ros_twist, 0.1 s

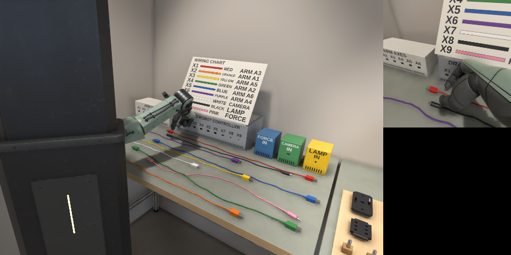R 440 -408 58, 41 29 -86, 59 -81 1, 13, tips 20 32 148, 21 77 149, 8 52 89, -14 49 79. Base. Camera -678 -115 493, 89 -30 -36, -30 -95 4

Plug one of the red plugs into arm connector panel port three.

twist: {linear: {x: -0.003, y: -0.004, z: -0.012}, angular: {x: 0.00, y: 0.00, z: 0.00}}
gripper: {position: 0.015}
thumb: {thumb_x: -0.010, thumb_y: -0.059, thumb_z: 0.020}
index: {index_x: -0.015, index_y: 0.067, index_z: 0.015}
middle: {middle_x: 0.001, middle_y: 0.006, middle_z: 0.017}
ring: {ring_x: 0.000, ring_y: 0.000, ring_z: 0.014}
cmd_vel: {linear: {x: 0.000, y: 0.000}, angular: {z: 0.00}}
